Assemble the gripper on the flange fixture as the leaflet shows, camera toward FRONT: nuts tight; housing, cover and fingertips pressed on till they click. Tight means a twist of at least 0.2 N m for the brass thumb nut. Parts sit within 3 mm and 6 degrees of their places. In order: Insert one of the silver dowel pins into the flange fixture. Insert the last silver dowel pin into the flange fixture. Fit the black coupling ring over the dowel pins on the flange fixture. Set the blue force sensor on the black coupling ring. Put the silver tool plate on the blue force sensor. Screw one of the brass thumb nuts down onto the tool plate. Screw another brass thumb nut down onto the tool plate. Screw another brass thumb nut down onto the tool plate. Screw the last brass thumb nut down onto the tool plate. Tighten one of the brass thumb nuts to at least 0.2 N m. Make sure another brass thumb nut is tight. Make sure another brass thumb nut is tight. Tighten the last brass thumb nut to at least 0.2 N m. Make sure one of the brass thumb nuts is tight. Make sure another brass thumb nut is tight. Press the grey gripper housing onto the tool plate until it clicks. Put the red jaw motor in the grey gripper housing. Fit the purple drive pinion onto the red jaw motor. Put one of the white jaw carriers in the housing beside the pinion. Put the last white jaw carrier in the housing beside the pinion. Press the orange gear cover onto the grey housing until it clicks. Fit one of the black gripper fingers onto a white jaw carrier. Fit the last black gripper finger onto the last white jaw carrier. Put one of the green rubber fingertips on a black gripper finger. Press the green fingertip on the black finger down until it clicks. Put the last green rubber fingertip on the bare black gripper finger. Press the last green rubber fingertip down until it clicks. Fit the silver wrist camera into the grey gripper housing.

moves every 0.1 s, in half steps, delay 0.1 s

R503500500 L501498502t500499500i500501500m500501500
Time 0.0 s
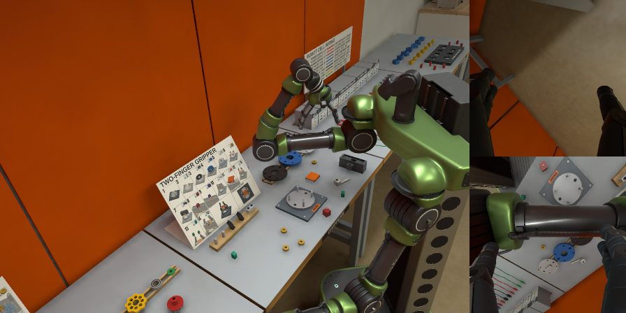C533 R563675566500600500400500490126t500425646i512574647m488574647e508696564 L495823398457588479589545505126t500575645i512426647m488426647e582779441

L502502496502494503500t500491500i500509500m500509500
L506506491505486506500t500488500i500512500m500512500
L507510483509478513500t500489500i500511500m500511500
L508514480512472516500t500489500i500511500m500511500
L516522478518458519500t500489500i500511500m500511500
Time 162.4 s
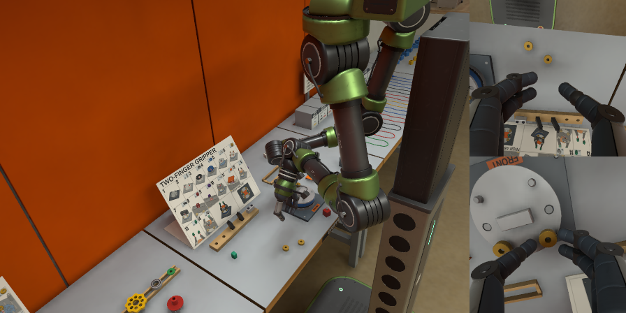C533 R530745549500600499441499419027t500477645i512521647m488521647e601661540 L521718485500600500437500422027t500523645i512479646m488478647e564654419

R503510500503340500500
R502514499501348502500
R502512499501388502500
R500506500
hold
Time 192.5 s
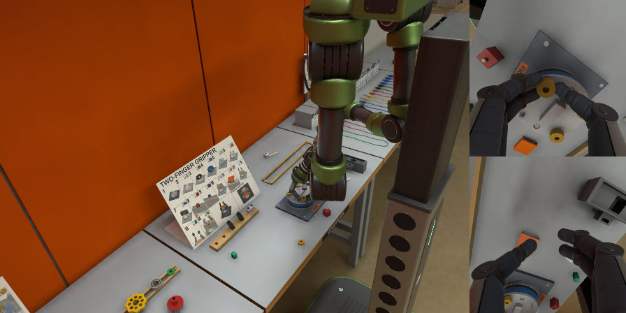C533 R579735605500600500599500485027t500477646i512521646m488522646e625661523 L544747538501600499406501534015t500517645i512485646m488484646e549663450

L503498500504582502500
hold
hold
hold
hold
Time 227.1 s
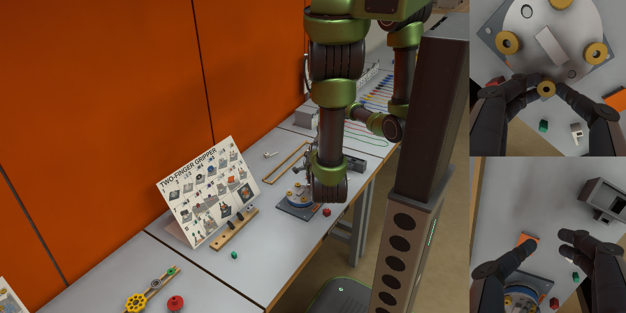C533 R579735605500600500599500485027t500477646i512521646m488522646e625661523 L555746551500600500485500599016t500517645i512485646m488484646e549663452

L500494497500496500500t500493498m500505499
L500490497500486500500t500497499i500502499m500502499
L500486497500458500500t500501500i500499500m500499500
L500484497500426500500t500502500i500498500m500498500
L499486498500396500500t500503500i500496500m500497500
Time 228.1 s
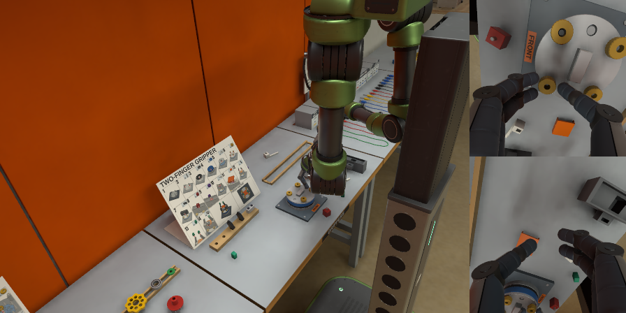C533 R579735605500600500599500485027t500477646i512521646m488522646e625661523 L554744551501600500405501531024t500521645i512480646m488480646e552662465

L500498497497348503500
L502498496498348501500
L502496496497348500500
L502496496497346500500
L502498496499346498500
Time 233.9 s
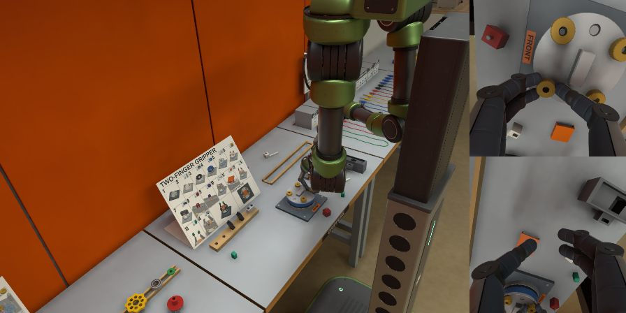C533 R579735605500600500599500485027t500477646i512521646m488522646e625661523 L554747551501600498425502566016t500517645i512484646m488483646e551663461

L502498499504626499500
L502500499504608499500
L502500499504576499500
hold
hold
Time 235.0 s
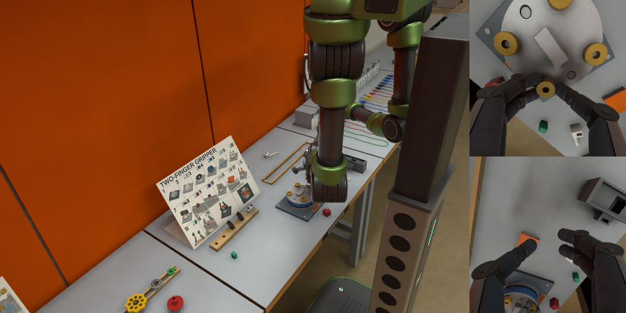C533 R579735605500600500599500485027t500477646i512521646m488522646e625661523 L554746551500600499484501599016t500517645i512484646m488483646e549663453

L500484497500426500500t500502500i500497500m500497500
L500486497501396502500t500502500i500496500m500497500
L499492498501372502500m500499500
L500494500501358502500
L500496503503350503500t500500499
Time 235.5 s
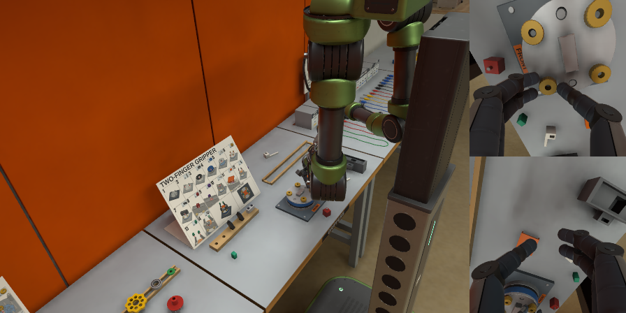C533 R579735605500600500599500485027t500477646i512521646m488522646e625661523 L554744551501600499432501574023t500521645i512480646m488480646e550663459

L500496500500348503500t500501500m500499500
L499498498500346503500i500499500
L500498497498348501500t500502500
L502498496498348501500t500501500
L502498496497348500500t500501500
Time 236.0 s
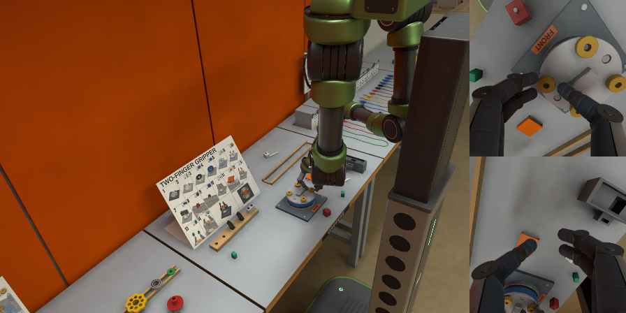C533 R579735605500600500599500485027t500477646i512521646m488522646e625661523 L554744551501600501402501479025t500522645i512479646m488479646e554661475

L502498496497346500500m500499500
L502498496499346498500
L502496496503348495500
L502498496505348496500
L502498496499348496500
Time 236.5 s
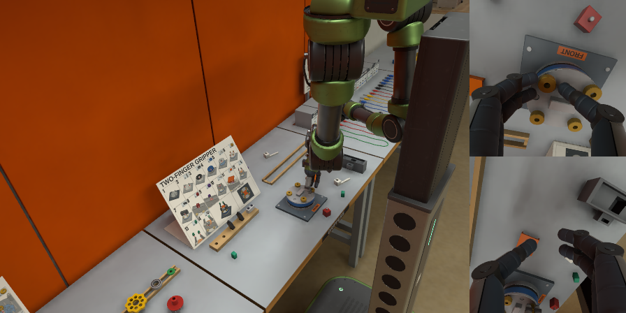C533 R579735605500600500599500485027t500477646i512521646m488522646e625661523 L555744551500600503470503405026t500522645i512479646m488478646e552658485

L502498496493348498500
L503498497492348496500
L502498499495348497500
L503498497497346497500
L502498499499346498500
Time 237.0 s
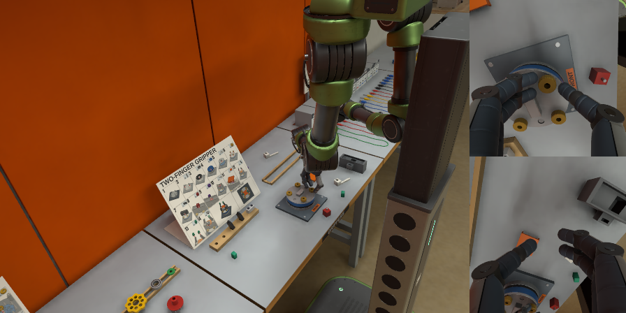C533 R579735605500600500599500485027t500477646i512521646m488522646e625661523 L555744551499600500567501426026t500522645i512479646m488478646e548659481

L502498499502346499500
L502500499502348499500
L500502497502348499500
L500508500503348500500
L499512498503348500500
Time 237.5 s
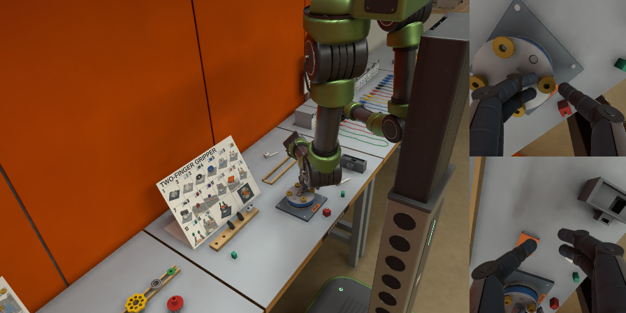C533 R579735605500600500599500485027t500477646i512521646m488522646e625661523 L555744551500600499598501521026t500522645i512479646m488478646e548662465

L498514501503368500500
L500508500504412499500
hold
hold
hold
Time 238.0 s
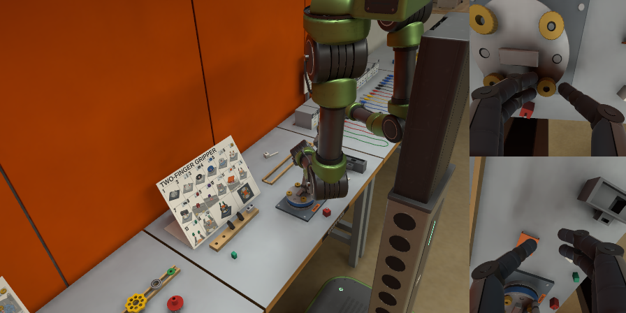C533 R579735605500600500599500485027t500477646i512521646m488522646e625661523 L555746551501600499562500579026t500522645i512479646m488478646e549663456

hold
Lt500498500i500502500m500503500
Lt500496500i500504500m500504500
hold
Lt500496500i500504500m500504500
Lt500496500i500504500m500504500
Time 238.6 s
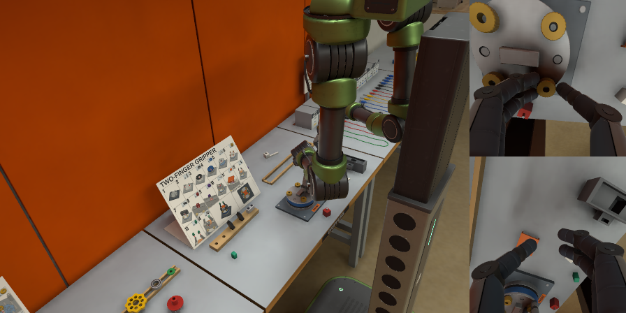C533 R579735605500600500599500485027t500477646i512521646m488522646e625661523 L555746551501600500561500579019t500519645i512483646m488482646e550663456

Lt500501500i500504500m500504500
L502500499501506502500t500499500i500501500m500501500
L500500497498542501500t500496499i500502499m500503499
L503500497498588501500t500492497i500504498m500505498
L503500497500626500500t500491497i500505498
L503500497502644499500t500490496i500506498m500505498
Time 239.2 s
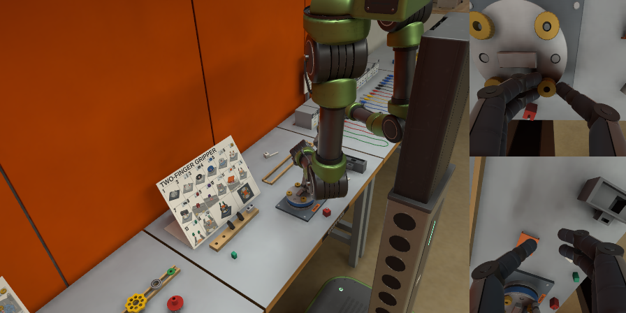C533 R579735605500600500599500485027t500477646i512521646m488522646e625661523 L555746551499600499580501561017t500518645i512484646m488484646e549663461

L502500496500652497500t500491497
L502498496499654498500
L500498497499654498500
L500498497496654498500
L499498496496654498500
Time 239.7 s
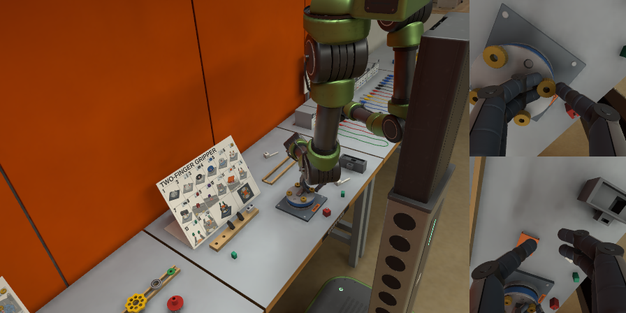C533 R579735605500600500599500485027t500477646i512521646m488522646e625661523 L555747551499600501593501463016t500517645i512484646m488484646e547660478

L499498496497654500500
L499498496497654500500
L499498496498654501500
L497498497498654501500
L499498498498654501500
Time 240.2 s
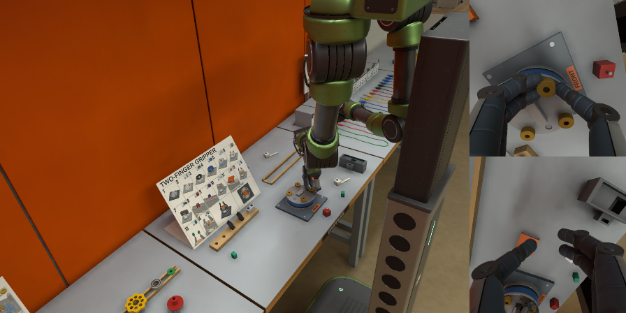C533 R579735605500600500599500485027t500477646i512521646m488522646e625661523 L555747550501600501513501401016t500517645i512484646m488484646e551657488

L499498498498654501500
L499500498500654503500
L497500500500654503500
L497500500501654502500
L497498500501654502500
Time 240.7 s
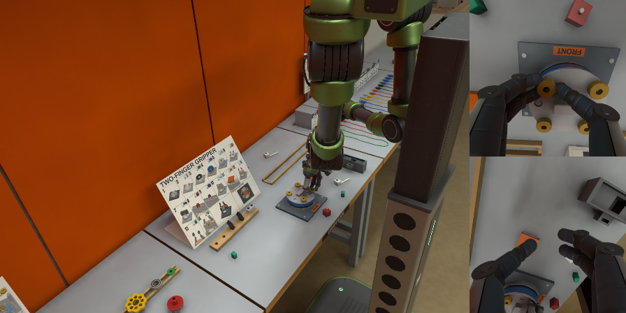C533 R579735605500600500599500485027t500477646i512521646m488522646e625661523 L554747551501600500421501439016t500517645i512484646m488484646e554659481

L500498500503656503500
L500498500503656503500
L500500500504656502500
L500500500503656500500
L503498500503654500500t500494498m500505499
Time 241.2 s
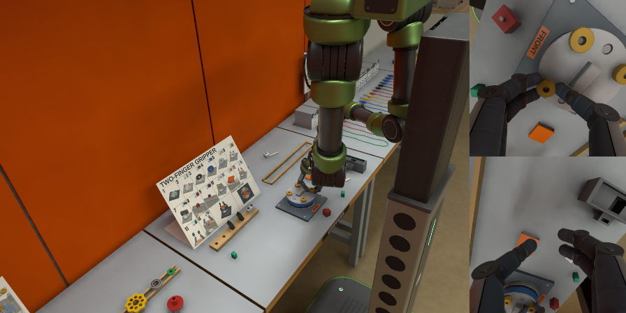C533 R579735605500600500599500485027t500477646i512521646m488522646e625661523 L554747551501600498408502539013t500515644i512486646m488485646e551662464

L503498500503642500500
L502498499504628499500i500504499
L502498499506610498500
L502498499506576498500
hold
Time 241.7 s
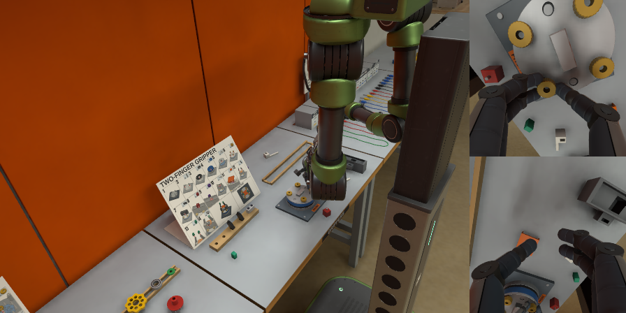C533 R579735605500600500599500485027t500477646i512521646m488522646e625661523 L554747551500600498474502597015t500517645i512486646m488485646e549663454

hold
hold
L500500500
hold
L500500500501500502500i500504499
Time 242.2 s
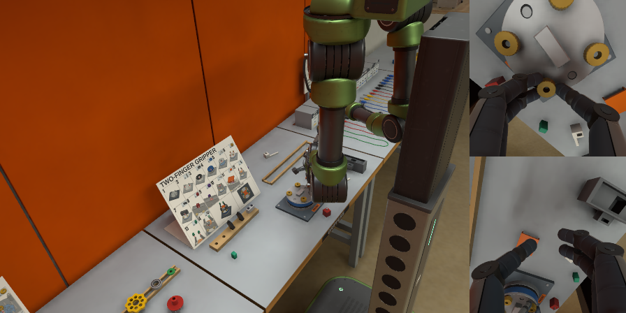C533 R579735605500600500599500485027t500477646i512521646m488522646e625661523 L554747551500600499485501599015t500517645i512485646m488484646e549663453

L502496499501498502500t500496499i500502499m500503499
L502492499501494502500t500501500i500500499m500501500
L500488497500472500500t500502500i500499500m500499500
L500486497500438500500t500503500i500497500m500497500
L500484497500406500500t500503500i500497500m500496500
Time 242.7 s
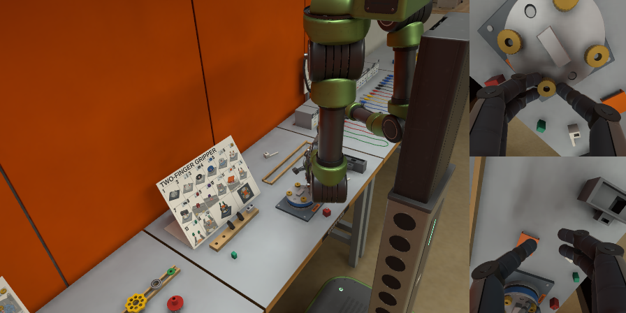C533 R579735605500600500599500485027t500477646i512521646m488522646e625661523 L554746551500600499473501596020t500520645i512484646m488482647e549663453

L499488498501380502500i500497500
L500494500501364502500i500497500
L498496501501354502500
L498498501500348503500i500498500m500499500
L499498498500346503500t500501500
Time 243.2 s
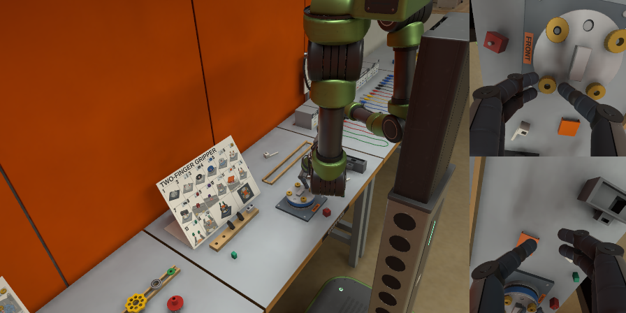C533 R579735605500600500599500485027t500477646i512521646m488522646e625661523 L554745551501600500408501539025t500522645i512480646m488479647e551662464

L500498497498346504500
L502498496498348501500
L502498496498348501500
L501498494497348500500
L501498494497348500500
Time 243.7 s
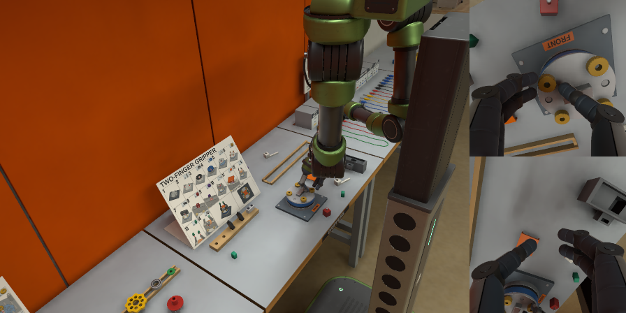C533 R579735605500600500599500485027t500477646i512521646m488522646e625661523 L554745551500600502421501439027t500523645i512479646m488479647e554659481

L502498496500348497500
L503498495502346496500
L503498495500346497500
L502498496496346498500
L503498497495348497500
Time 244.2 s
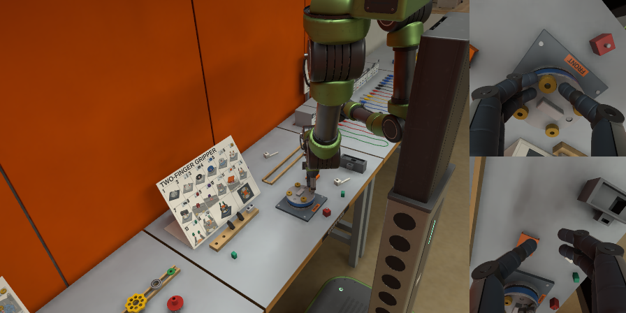C533 R579735605500600500599500485027t500477646i512521646m488522646e625661523 L555744551499600502513502401027t500523645i512479646m488479647e551658486

L502498499496348498500
L502498499497348497500
L500498497499348498500
L502498499500348497500
L500498497502348499500
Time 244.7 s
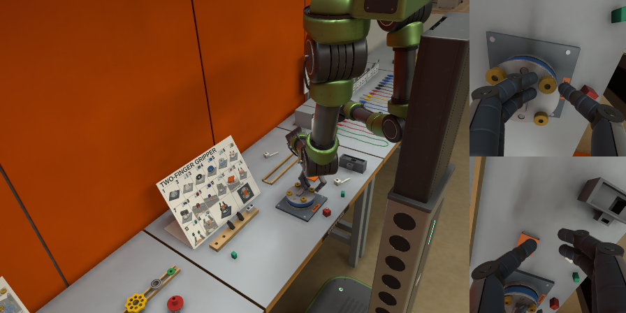C533 R579735605500600500599500485027t500477646i512521646m488522646e625661523 L555744551499600499592500462027t500523645i512479646m488479647e547660477

L502502499502348499500
L502506499503346500500
L500510500503346500500
L499514498503354500500
L500510500503394500500
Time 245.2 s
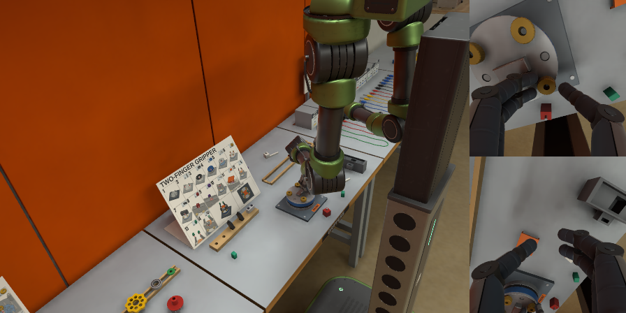C533 R579735605500600500599500485027t500477646i512521646m488522646e625661523 L555746551500600498579501561027t500523645i512479646m488479647e549663460

hold
hold
L500500500504494502500
hold
hold
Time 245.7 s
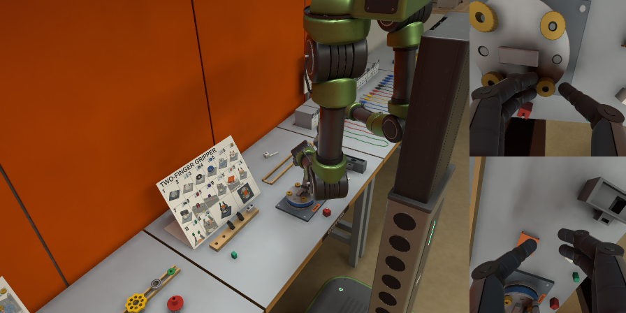C533 R579735605500600500599500485027t500477646i512521646m488522646e625661523 L555747552500600500561500579027t500523645i512479646m488479647e550663456

hold
Lt500495500i500504500m500506499
hold
Lm500505500
Lt500495500i500504500m500499500
Lt500495500i500504500m500499500
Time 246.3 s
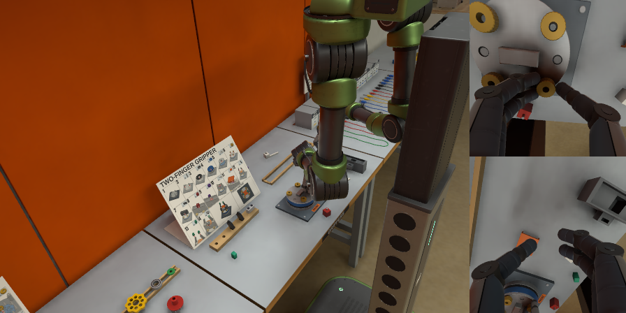C533 R579735605500600500599500485027t500477646i512521646m488522646e625661523 L555747551500600500561500579018t500517646i512483647m488481647e550663456

Lt500501500i500504500
L500500497498524501500t500498499i500501499m500505499
L502500496498570501500t500495497i500504498m500508498
L502500496500612500500t500494498i500502499m500505499
L503500497499640498500t500494498i500503499
L503498497500650497500t500493498i500503499m500503499
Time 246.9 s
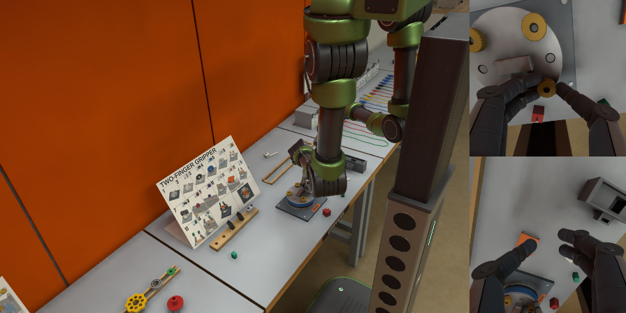C533 R579735605500600500599500485027t500477646i512521646m488522646e625661523 L555747551499600500591501542017t500518645i512484646m488484646e549662463

L502498496499652498500t500492498i500504499m500504499
L502498496499654498500t500494498i500504499m500505499
L501498494499654498500t500493497m500505498
L499498496496654498500
L499498496497654500500m500506498
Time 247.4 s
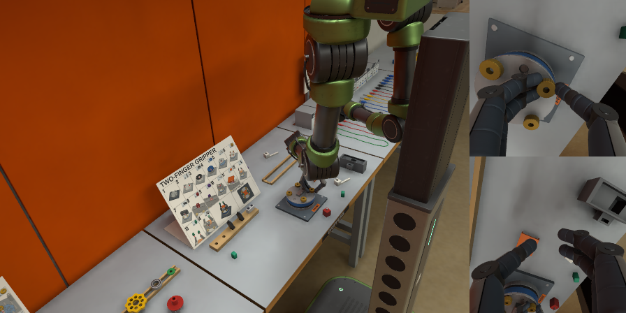C533 R579735605500600500599500485027t500477646i512521646m488522646e625661523 L555747551500600501582501442015t500516645i512485646m488484646e548660480

L497498497497654500500
L497498497497652500500i500504499
L497498497498652501500
L497498497498654501500
L499498498500654503500i500505498
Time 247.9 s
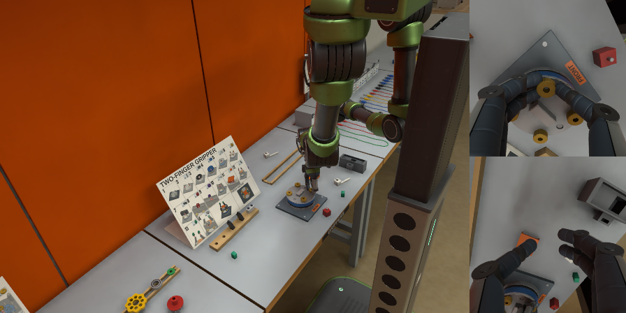C533 R579735605500600500599500485027t500477646i512521646m488522646e625661523 L555747550501600501491501400015t500517645i512485646m488484646e551657488

L497498500500654503500
L497498500500654503500
L497498500500654503500
L498498501501654502500
L498498501501654502500
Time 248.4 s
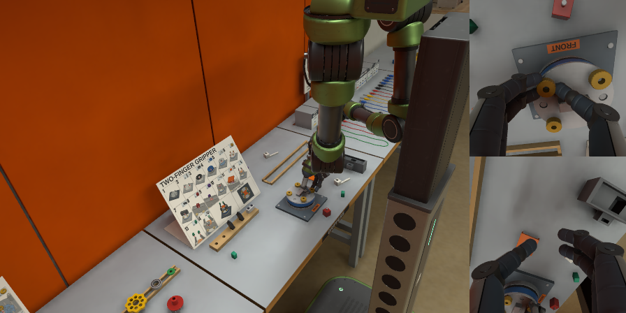C533 R579735605500600500599500485027t500477646i512521646m488522646e625661523 L554747551501600500409501459016t500517645i512484646m488484646e554660479

L500498500501654502500
L500498500501654502500
L500498500501654502500
L502498499503654500500
L502498499503646500500
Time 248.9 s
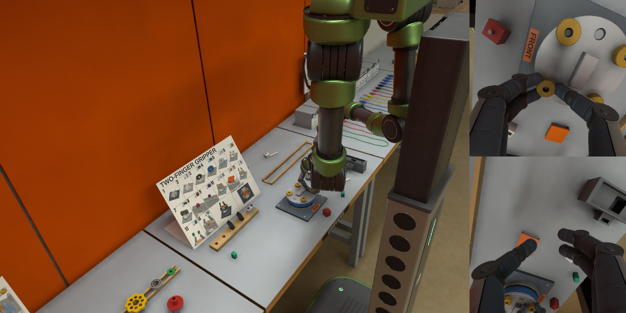C533 R579735605500600500599500485027t500477646i512521646m488522646e625661523 L554747551501600498420502559014t500516644i512485646m488485646e551663462

L502498499503634500500
L502498499503620500500
L500498500504588499500
L500498500504552499500
hold
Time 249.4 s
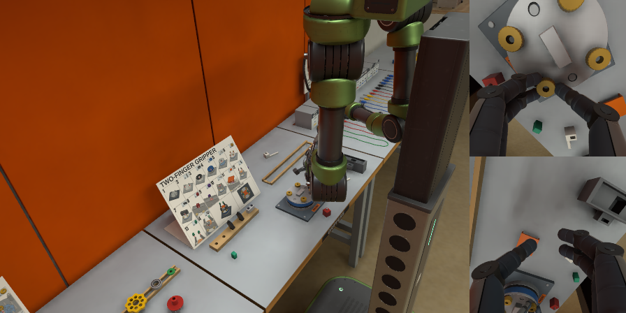C533 R579735605500600500599500485027t500477646i512521646m488522646e625661523 L555747552499600500482500598015t500516645i512484646m488484646e549663453

hold
hold
hold
L500494497499496498500t500495499i500504499m500505499
L500490497499486498500t500499500i500501500m500501500
L499486496499456498500t500501500i500499500m500499500
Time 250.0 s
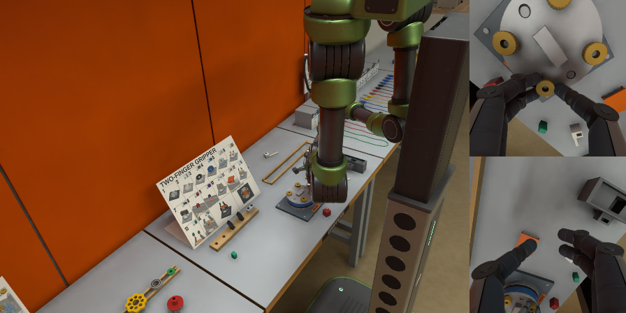C533 R579735605500600500599500485027t500477646i512521646m488522646e625661523 L555747552499600500485500599016t500516645i512483646m488483647e549663453

L499484496499424498500t500502500i500498500m500498500
L500486497500394500500t500503499i500496499m500497499
L500492497500372500500i500497500
L499496498500358503500t500502500m500497500
L499498498500350503500t500502500
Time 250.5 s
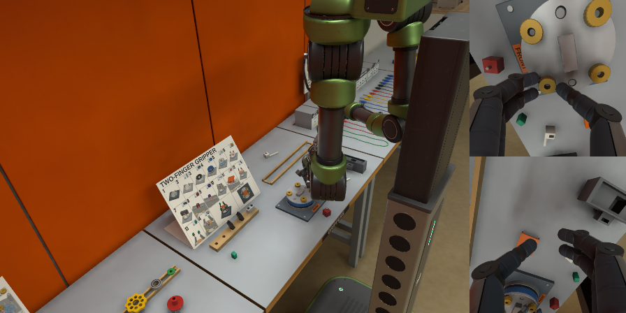C533 R579735605500600500599500485027t500477646i512521646m488522646e625661523 L554744551501600499432501574023t500520644i512480646m488480646e550663459

L500498500500348503500t500502501i500499500
L499498498500346503500
L500498497498346501500
L501498494497346503500
L502498493496348501500
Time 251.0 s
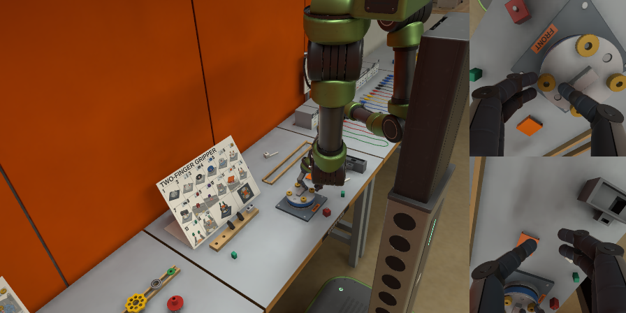C533 R579735605500600500599500485027t500477646i512521646m488522646e625661523 L554744551501600502402501479026t500522645i512479646m488479647e554660476

L502498493496348501500
L502498493499348498500
L502498493502346496500
L503498495503346495500
L503498495497346497500
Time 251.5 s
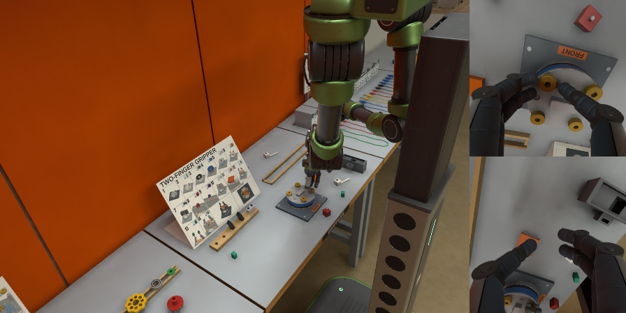C533 R579735605500600500599500485027t500477646i512521646m488522646e625661523 L555744551499600503470502405026t500522645i512479646m488479647e552658486

L502498496495348497500
L500498497495348497500
L502498499496348498500
L503498497499348498500
L502498499499348498500
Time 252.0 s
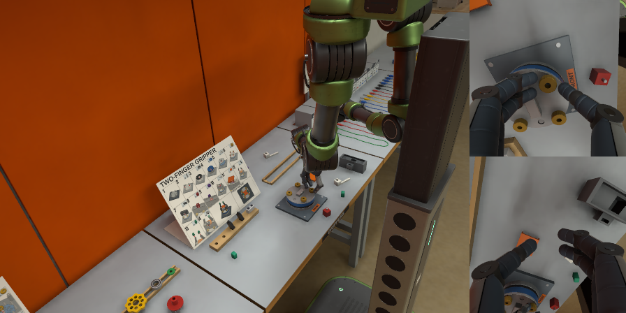C533 R579735605500600500599500485027t500477646i512521646m488522646e625661523 L555744551499600500567501426026t500522645i512479646m488479647e548659481

L500498497500348497500
L502500499502346499500
L500504500502346499500
L500508500503348500500
L499512498503348500500
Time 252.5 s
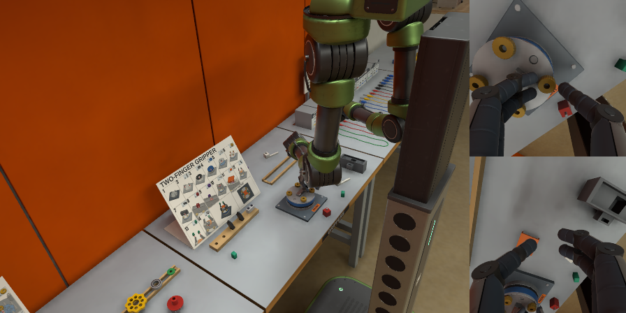C533 R579735605500600500599500485027t500477646i512521646m488522646e625661523 L555745551499600499598501522026t500522645i512479646m488479647e548662465

L499512498503370500500
L500508500504412499500
hold
hold
hold
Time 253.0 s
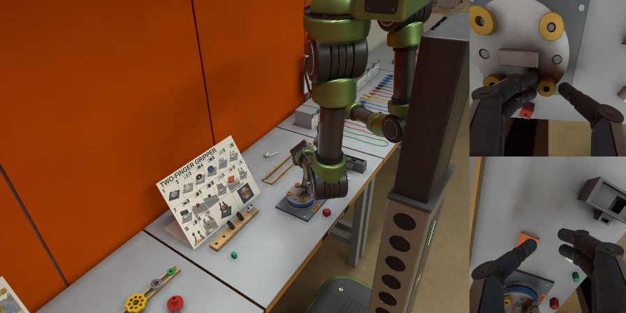C533 R579735605500600500599500485027t500477646i512521646m488522646e625661523 L555746552501600499561500579026t500522645i512479646m488479647e549663456

hold
Lt500497500i500503500m500504500
Lt500495500i500504500m500505500
Lt500495500m500505500
Lt500495500i500504500m500501500
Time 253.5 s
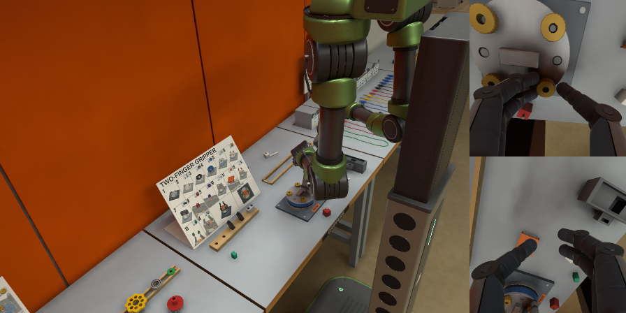C533 R579735605500600500599500485027t500477646i512521646m488522646e625661523 L555747552501600500561500579020t500518646i512482646m488481647e550663456

Lt500499500i500504500
L502500499i500504500
L502500499500506500500t500498499i500499500m500502499
L502500496498542501500t500495498i500502499m500505498
L502500496498588501500t500492497i500504498m500507498
L502500496500626500500t500493498
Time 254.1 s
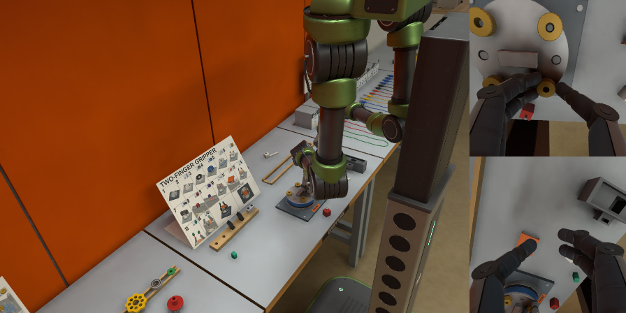C533 R579735605500600500599500485027t500477646i512521646m488522646e625661523 L555747551499600499574501567017t500517645i512484646m488483646e549663459

L503500497502644499500t500492498m500504499
L502498496500652497500t500491497i500504499m500505499
L502498496500654497500i500504499m500505498
L502498496499654498500
L501498494497654500500m500506498
